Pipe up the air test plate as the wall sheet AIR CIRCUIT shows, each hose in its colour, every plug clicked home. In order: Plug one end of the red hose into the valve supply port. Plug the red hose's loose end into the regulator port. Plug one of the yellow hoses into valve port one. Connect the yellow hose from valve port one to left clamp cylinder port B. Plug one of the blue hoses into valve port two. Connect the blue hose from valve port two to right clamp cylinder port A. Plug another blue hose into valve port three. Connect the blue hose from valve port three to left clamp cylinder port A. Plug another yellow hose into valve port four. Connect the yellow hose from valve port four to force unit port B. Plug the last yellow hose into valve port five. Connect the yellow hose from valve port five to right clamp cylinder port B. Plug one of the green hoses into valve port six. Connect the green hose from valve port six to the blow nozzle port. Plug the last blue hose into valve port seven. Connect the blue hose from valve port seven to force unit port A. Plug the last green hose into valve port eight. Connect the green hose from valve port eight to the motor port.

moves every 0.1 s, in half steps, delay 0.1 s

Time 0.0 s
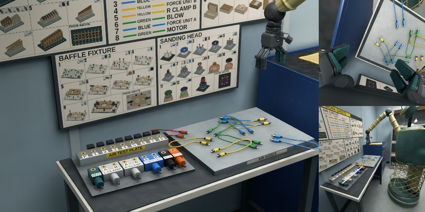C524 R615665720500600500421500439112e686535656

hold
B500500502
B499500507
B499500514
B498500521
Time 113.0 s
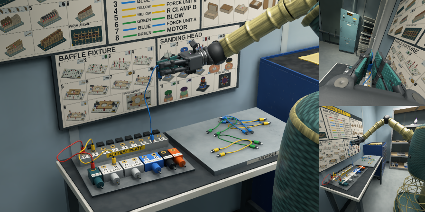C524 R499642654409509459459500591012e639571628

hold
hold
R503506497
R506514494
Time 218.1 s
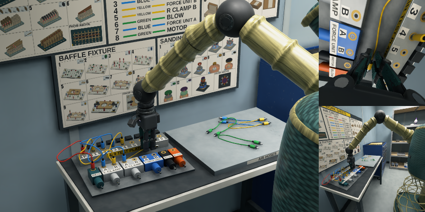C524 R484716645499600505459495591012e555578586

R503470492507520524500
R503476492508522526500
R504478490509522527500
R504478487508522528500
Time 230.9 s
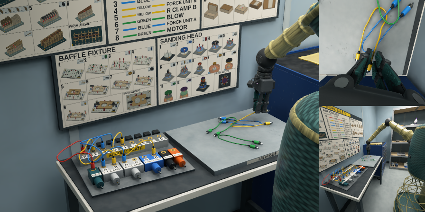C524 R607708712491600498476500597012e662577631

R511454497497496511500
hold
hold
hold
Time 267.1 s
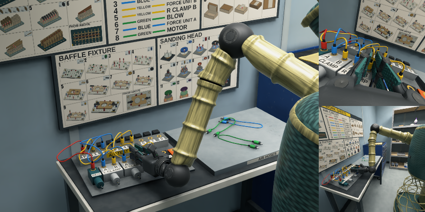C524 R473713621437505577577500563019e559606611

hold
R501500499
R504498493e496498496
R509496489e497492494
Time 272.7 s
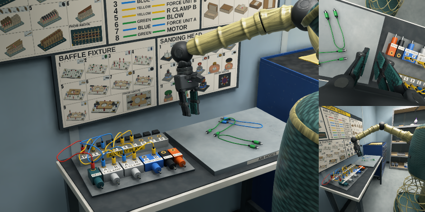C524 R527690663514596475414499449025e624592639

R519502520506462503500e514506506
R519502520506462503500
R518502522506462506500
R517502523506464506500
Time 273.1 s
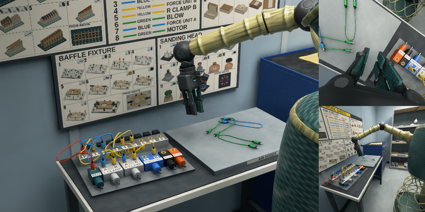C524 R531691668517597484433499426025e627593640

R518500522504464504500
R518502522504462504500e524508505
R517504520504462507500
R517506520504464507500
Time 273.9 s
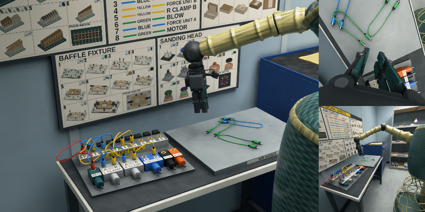C524 R539693677513599497483499401025e638596642

R515512519501464507500e532516508
R517512517501464507500e532518508
R517512517501464507500
R515514519498462507500
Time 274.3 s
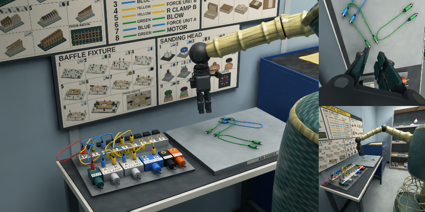C524 R542696681508600501511500401025e645600644

R515514519498462507500
R514514517498464507500
R515512516498464507500e530526508
R515512519498462507500e531530509
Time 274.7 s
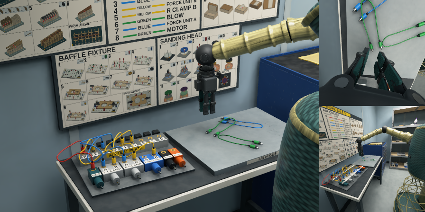C524 R545699685502600501538500408025e651604646

R515516519497462506500
R514512517497466506500
R508508509497480503500
R504502501499492501500
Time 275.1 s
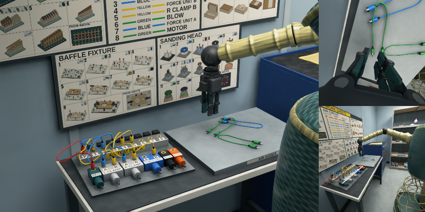C524 R548702689499600498559499419025e655609647

hold
hold
R506504506499486501500
R511512514496470504500
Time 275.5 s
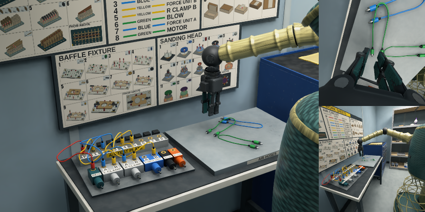C524 R549702689498600498563499423025e656610647

R512522516497468506500
R511526512497474506500
R506526506497482503500e508526506
R503524503499488501500
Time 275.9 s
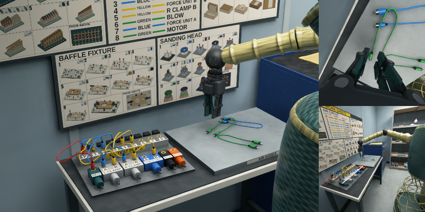C524 R551707692496600494577500437025e658615648

R501522501
R500514500
R499506499
hold
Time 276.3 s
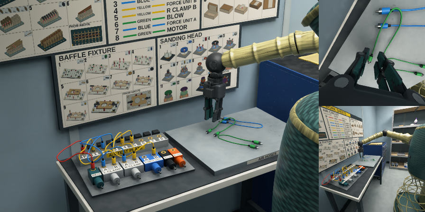C524 R551711693496600494579500439025e658617649

hold
R501508496500502500500
R500520494500504500500
R500534494500504500500
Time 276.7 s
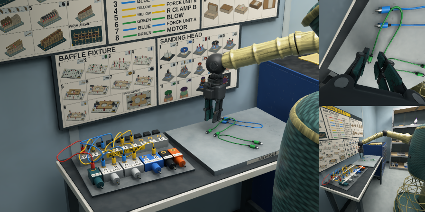C524 R552713692496600494578500437025e658617649

R499542496
R499544496e494522506
R497536497e496520504
R499524499e497514503
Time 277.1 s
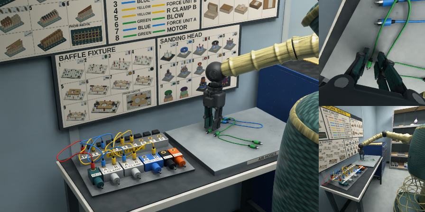C524 R551722691496600494577500437025e656621650

R500514497
R500506497500502500490
R500506497500502500490
R501506499500500500479
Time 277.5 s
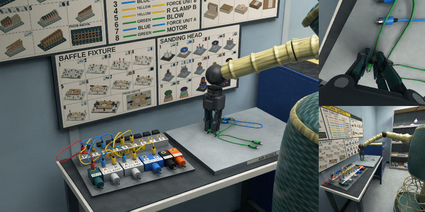C524 R551723691495600495577500436014e656622650

R501506499
hold
hold
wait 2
R500502500
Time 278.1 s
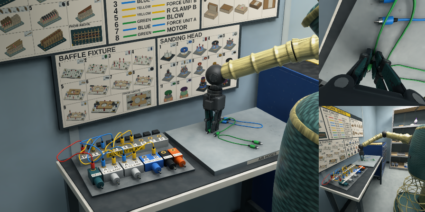C524 R551723691495600495577500436012e656622650

R500498500
R500492500497502500500
R501486499497504500500
R501480499497506500500
R503476500496508501500
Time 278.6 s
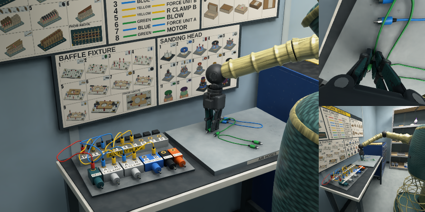C524 R551721691495600494576499435012e657621650

R504474501494512503500
R506474503493516504500
R506472503491518503500
R506468503489520503500
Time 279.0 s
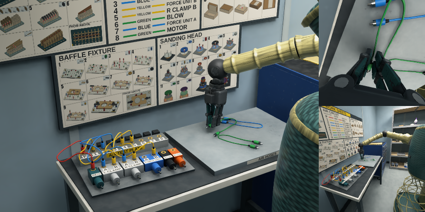C524 R553716692492599489569498428012e660619649

R506466503487524504500e520500498
R508468503487528504500e523502498
R510470504484530504500e523504498
R510470504483532505500e523504498
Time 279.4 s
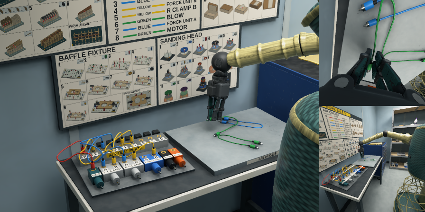C524 R554709693487598482554492416012e664619649

R510470504482532504500e524504496
R511470503482530504500
R510470504482530504500
R511470506479532504500
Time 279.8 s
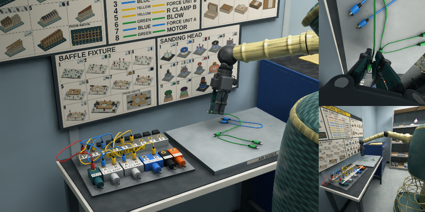C524 R557703694478594473533481408012e669620648

R511470506479532504500
R510472504479530504500
R510470504477530502500
R510468504477528502500
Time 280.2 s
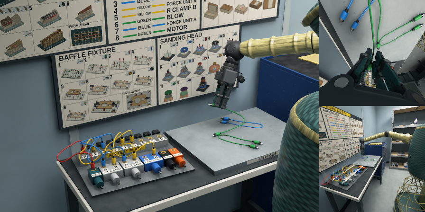C524 R559696695468588465512467406012e674620647

R510468504477528502500
R511470506474528502500
R511470506474526502500e520514498
R510470504473526501500
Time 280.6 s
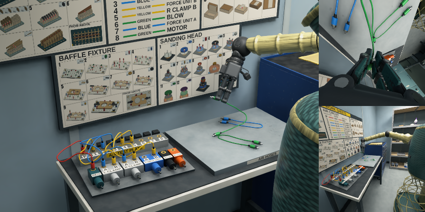C524 R562690697459580457493450414012e678622647

R513470504473526501500
R510468504473526501500
R510468504473524501500
R511468506472524499500
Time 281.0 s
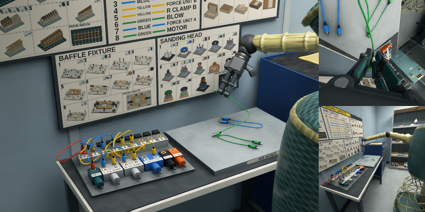C524 R564683698449571451477434428012e681623646

R511470506470522501500
R510468504470522501500
R510468504469520499500
R513466504469520499500
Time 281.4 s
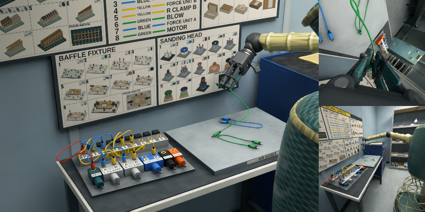C524 R567676699440559446467420450012e684624645

R513468504469520499500
R513468504467518501500
R510468504466516499500
R508468506466516497500
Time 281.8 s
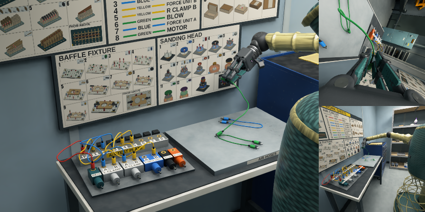C524 R570669701432546442461411475012e687625644

R507466504468516495500
R507466502469516494500e514504495
R504466499469516494500e517506495
R503466497469514491500
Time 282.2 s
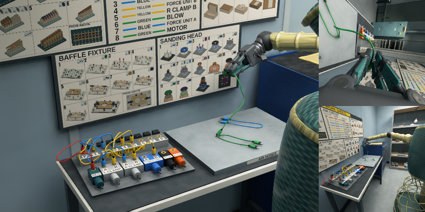C524 R571662702427535441455410502012e689626644

R501464496468514489500
R499464493469514488500
R496466490471512487500
R495464489469512485500
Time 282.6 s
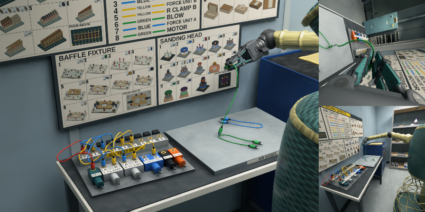C524 R572655701423527442450418528012e692623642

R489464483471510484500
R483464477471510484500
R475464471471510484500
R469468468472510485500
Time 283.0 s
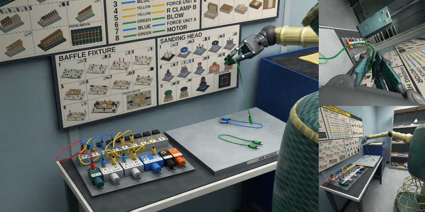C524 R569647697422523442444434549012e693619641

R462472464472510485500
R456474457472510485500
R447478451472512485500e501486496
R442478448472512488500e501490496
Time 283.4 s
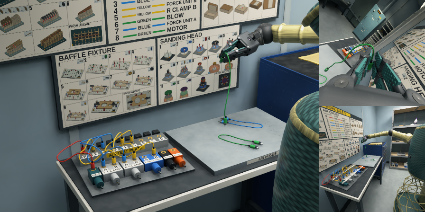C524 R560642689420520444442453566012e694615640

R439482445470512490500e497488497
R433488442473514490500e492484500
R429492441475514491500e490488501
R428498442476514492500
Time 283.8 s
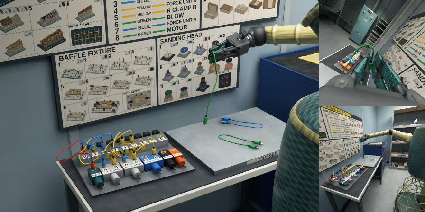C524 R546639677416516448445473579012e692612639

R433504448477514494500
R440508452480512494500
R446508458483510494500
R451506464485510495500
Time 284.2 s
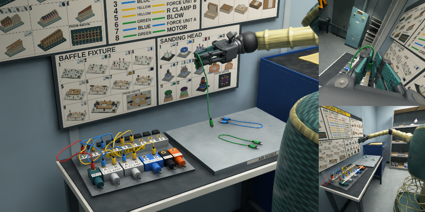C524 R532639666412512453452490587012e688610640

R461506471487510498500
R468508475490508498500
R476508481493506498500
R482506487
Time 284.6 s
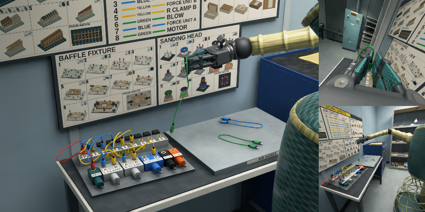C524 R524641660410510458457499591012e685610641

R489504491
R493502496
hold
R499500499
